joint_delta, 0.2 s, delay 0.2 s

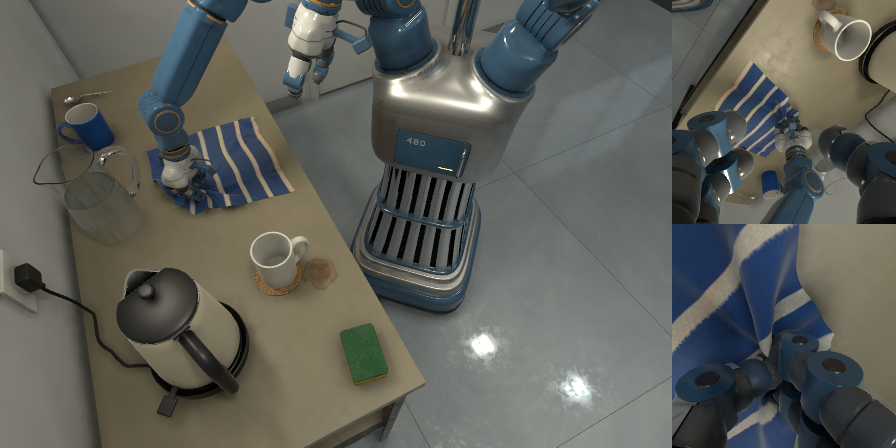R joints 23 49 -20 75 3 41 -39, 504 -489 832, 10 0 -99, 99 2 10, 0, tips 0 -12 113, 18 2 116, -17 2 117. L joints -26 45 39 78 -43 69 -109, 423 -209 1146, 20 -24 -95, 98 3 20, 46, tips 0 35 116, 16 -34 117, -15 -33 118. Torso joints 166. Camera 951 52 1584, -51 -22 -83, -33 94 -4

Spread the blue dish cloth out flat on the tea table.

R567424588606550359412500t500510494i498491494m502491493 L500500500500500500500499t500500500i500500500m500500500
